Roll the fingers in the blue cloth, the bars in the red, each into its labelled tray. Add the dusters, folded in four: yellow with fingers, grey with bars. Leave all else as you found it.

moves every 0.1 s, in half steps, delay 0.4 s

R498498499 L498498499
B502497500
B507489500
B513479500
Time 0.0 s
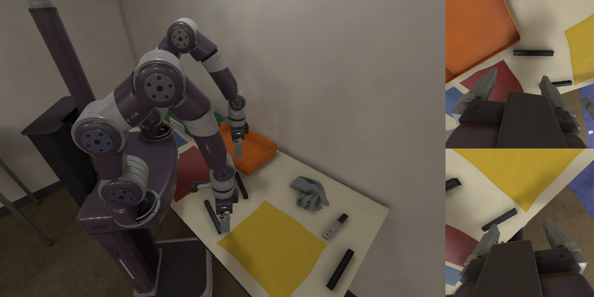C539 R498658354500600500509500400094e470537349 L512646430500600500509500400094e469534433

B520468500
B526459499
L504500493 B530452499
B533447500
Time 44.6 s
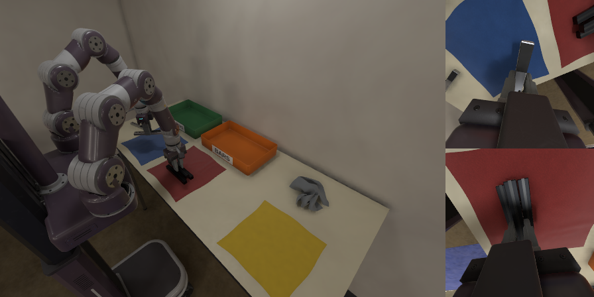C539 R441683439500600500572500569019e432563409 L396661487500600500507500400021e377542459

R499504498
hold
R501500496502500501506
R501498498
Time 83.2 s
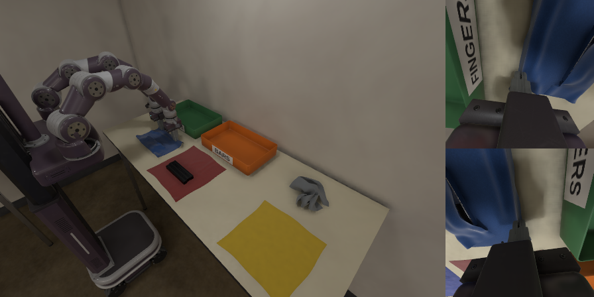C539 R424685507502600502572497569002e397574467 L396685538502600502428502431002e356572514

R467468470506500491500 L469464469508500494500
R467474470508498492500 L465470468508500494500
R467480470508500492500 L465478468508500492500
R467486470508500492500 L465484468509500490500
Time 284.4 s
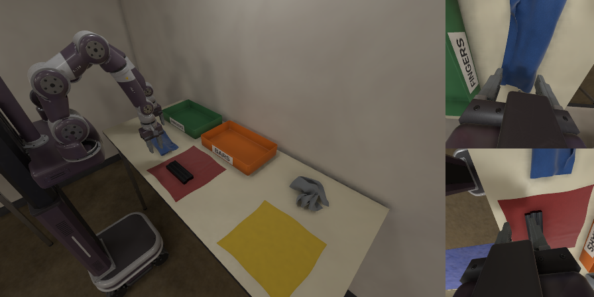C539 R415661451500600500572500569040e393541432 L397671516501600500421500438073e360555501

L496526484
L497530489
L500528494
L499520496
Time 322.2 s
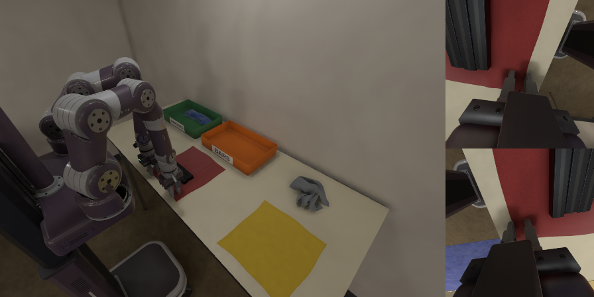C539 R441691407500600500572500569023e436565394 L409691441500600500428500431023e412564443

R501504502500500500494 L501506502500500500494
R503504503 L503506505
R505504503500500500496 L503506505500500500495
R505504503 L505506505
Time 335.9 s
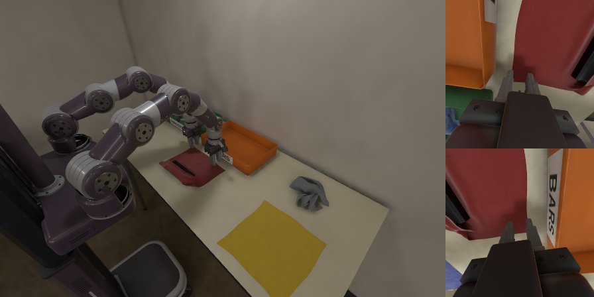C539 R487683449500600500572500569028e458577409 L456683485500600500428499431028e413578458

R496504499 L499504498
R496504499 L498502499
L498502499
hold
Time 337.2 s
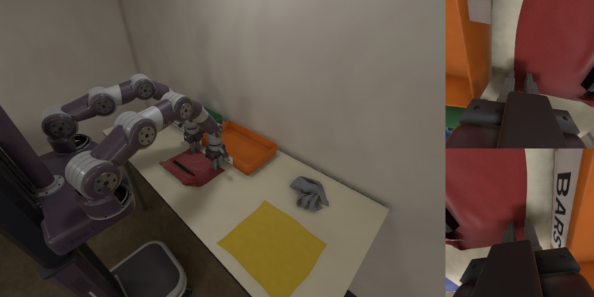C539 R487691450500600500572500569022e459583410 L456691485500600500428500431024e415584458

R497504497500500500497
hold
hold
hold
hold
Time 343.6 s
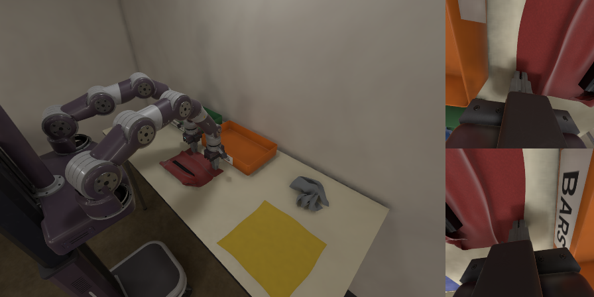C539 R486691449500600500572500569002e459582410 L455691484500600500428500431004e415583458

hold
hold
hold
hold
hold
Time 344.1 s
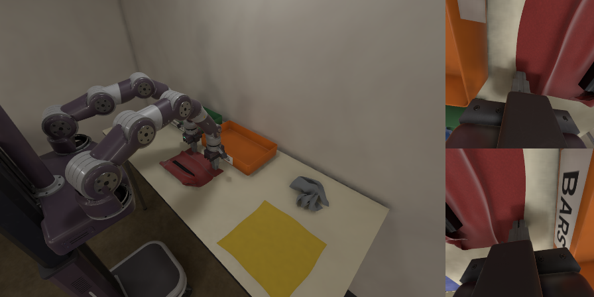C539 R486691449500600500572500569002e459582410 L455691484500600500428500431000e415583458

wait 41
R495494495 L495492497
R493484494 L493482494
R495480497500500500495 L496478493
R495484497 L496482493
R497490495
hold
hold
hold
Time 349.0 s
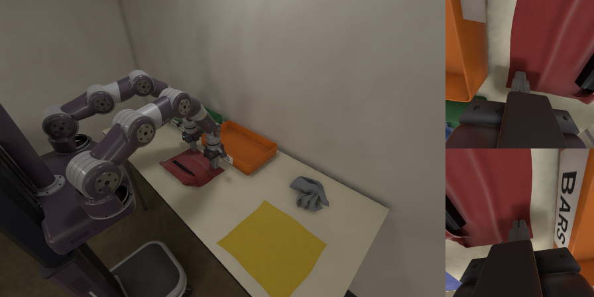C539 R485689448500600500572500569000e458580410 L454689483500600500428500431000e414580457

R498498499
hold
hold
L498498499
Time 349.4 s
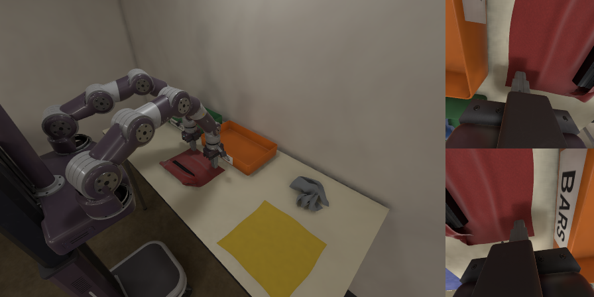C539 R485688448500600500572500569000e458579409 L454688483500600500428500431000e414579457

R499500498500500500514 L498498499500500500514
R498500499500500500512 L500500500500500500512
R500500500500500500510 L500502500500500500510
L500502500
R500500500500500500512 L500500500500500500512
R500500500 L500500500
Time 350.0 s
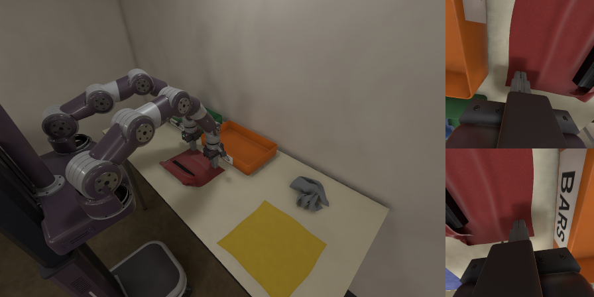C539 R485688448500600500572500569014e458579410 L454688483500600500428500431013e414579457

R500500500 L500500500
hold
hold
hold
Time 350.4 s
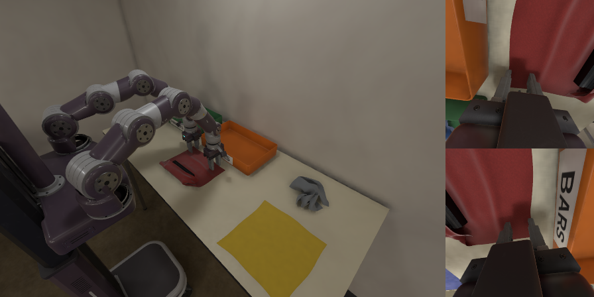C539 R486688448500600500572500569036e458579410 L455688483500600500428500431036e414580457

R498502499 L498504501
R500506500 L498508501
R500508500 L498510501
R499508498 L498508499
R499506498 L499506498
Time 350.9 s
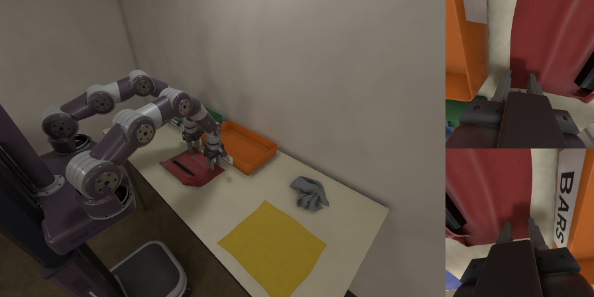C539 R486689448500600500572500569036e458580410 L455688483500600500428500431036e414581458

R498504499 L497504497
hold
hold
R499500498
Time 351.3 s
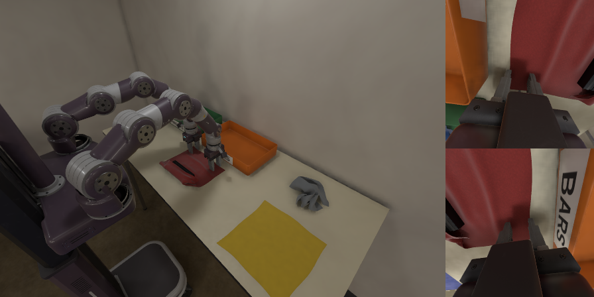C539 R486690448500600500572500569036e458581410 L455691484500600500428500431036e414582458

R499500498500500500493 L499500498500500500493
hold
L497500497
hold
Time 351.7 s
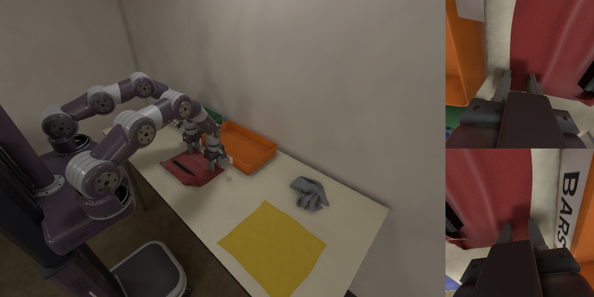C539 R486691448500600500572500569036e458582410 L455691484500600500428500431036e415582458

R497500497500500500495 L497500497500500500495
R495498497
R493498496500500500494 L495498497500500500494
R495500497 L493498494
R495500495500500500495 L493498494500500500495
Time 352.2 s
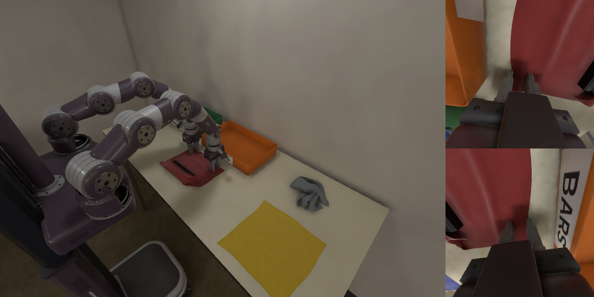C539 R486691448500600500572500569029e458582410 L455691484500600500428500431029e415582458

R494498492 L495498495
R494498492500500500495 L495498495500500500496
hold
R497498497 L495498497
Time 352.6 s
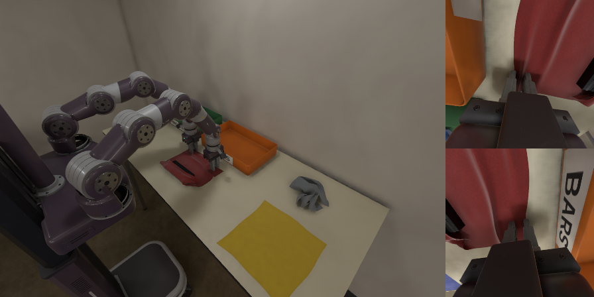C539 R485691448500600500572500569018e458581410 L454691483500600500428500431018e414581458

hold
R497500497500500500497 L498498499500500500497
hold
R497500497500500500507 L499500498500500500504
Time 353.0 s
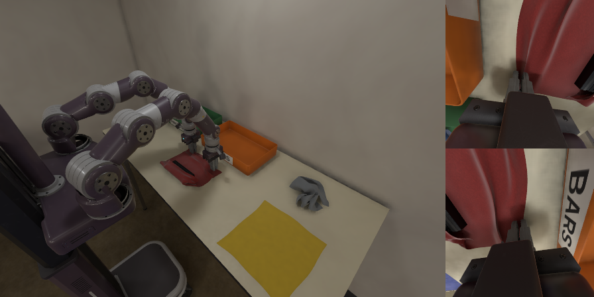C539 R484691447500600500572500569007e458580410 L453691482500600500428500431009e414581457

hold
hold
R500500500500500500497 L498498499
hold
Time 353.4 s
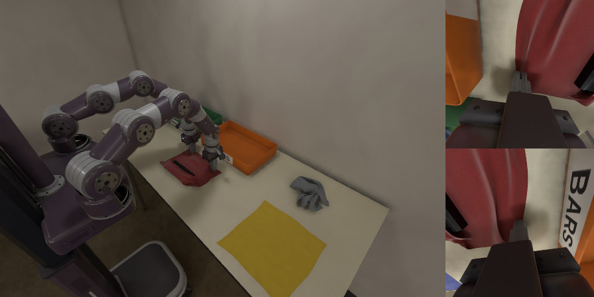C539 R484691447500600500572500569000e458580410 L453691482500600500428500431002e414581458

R499500498500500500507
R499500498
hold
R498500499500500500495 L499498498500500500495
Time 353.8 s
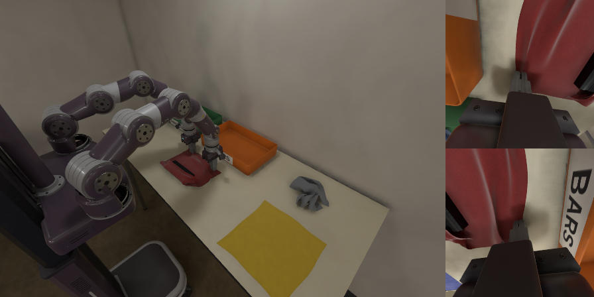C539 R484691447500600500572500569000e458580410 L453691482500600500428500431003e414581457

hold
hold
hold
hold
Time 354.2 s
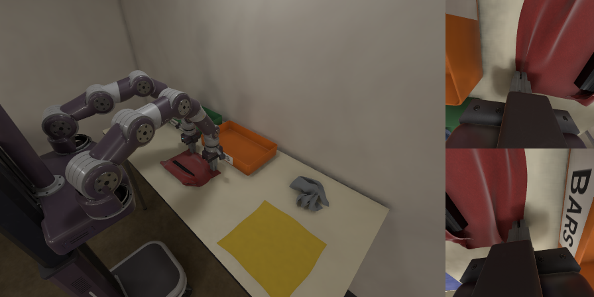C539 R484691447500600500572500569004e458580410 L453691482500600500428500431003e414581458

hold
R503500503
R507500506
R509500506
R509498506
R508498508
R508500508
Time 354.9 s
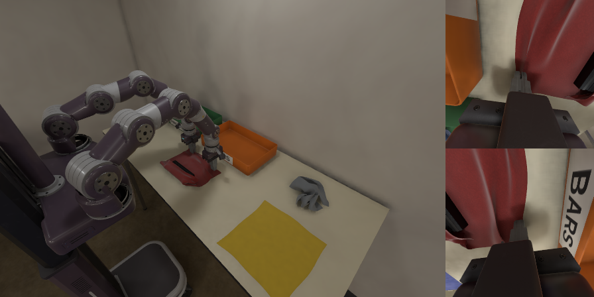C539 R484691447500600500572500569000e458581410 L453691482500600500428500431002e414581457

R508498508
R507498506
R505492503
R500486500500500500514
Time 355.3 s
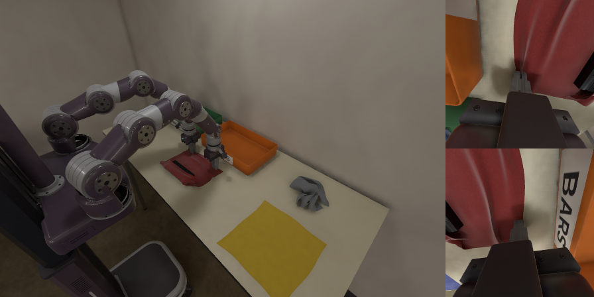C539 R486691449500600500572501569000e459582410 L453691482500600500428500431002e414581457

R497486497502500499512
R493490494502500499514
R490492491
R488494491500500500512
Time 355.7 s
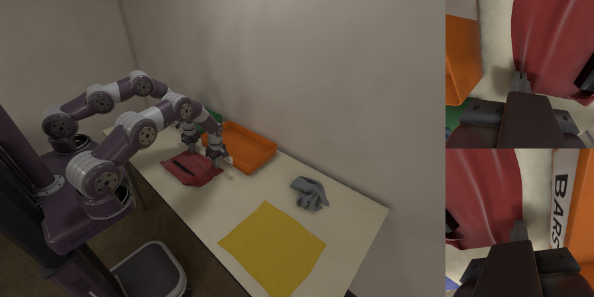C539 R488691450500600500572500569000e459584410 L453691482500600500428500431002e414581457

R491496494
R493498494501500498500
R497496495
hold
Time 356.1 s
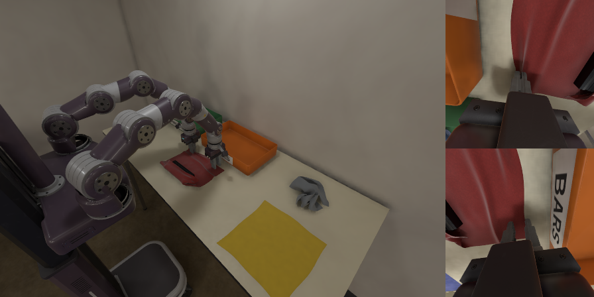C539 R487688449500600501572499569035e458580410 L453691482500600500428500431002e414581457

R499498498
hold
hold
R497506495
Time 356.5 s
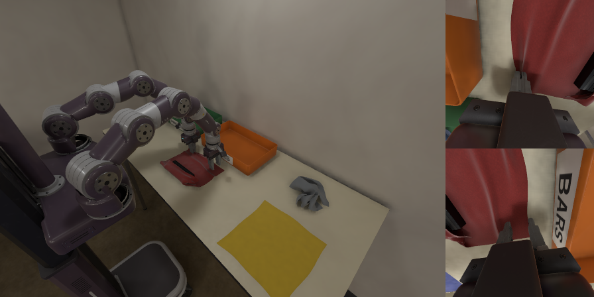C539 R486688449501600501572498569036e458579410 L453691482500600500428500431002e414581457

R496512493
R495514495
R499510498
R498506499
R498502499
